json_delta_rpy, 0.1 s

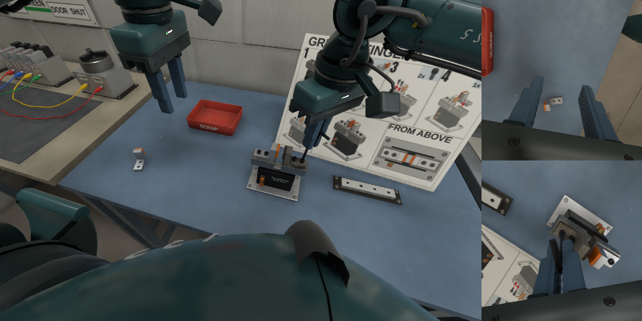R 396 -29 1024, 0 1 -100, -72 70 0, 5. L 366 231 1085, 0 0 -100, -100 0 0, 42. Base. Head 17 50. Camera 103 22 1279, 62 19 -76, 29 -96 0

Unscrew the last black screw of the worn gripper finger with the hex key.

{"right": {"position": {"x": 1.0, "y": 0.8, "z": 2.0}, "rotation": {"roll": 0.0, "pitch": -0.1, "yaw": 1.5}, "grip": 0.00}}
